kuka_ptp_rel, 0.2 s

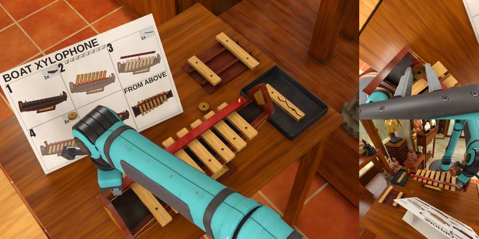R joints -19 8 95 0 76 131, 705 219 136, 1 1 -100, 93 -38 0, 27. Camera 160 292 1140, 52 -24 -82, -49 -87 -5

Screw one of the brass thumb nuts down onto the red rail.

PTP_REL {A1 -0.03, A2 0.00, A3 0.01, A4 -0.11, A5 -0.03, A6 0.07}
GRIP(42.1)
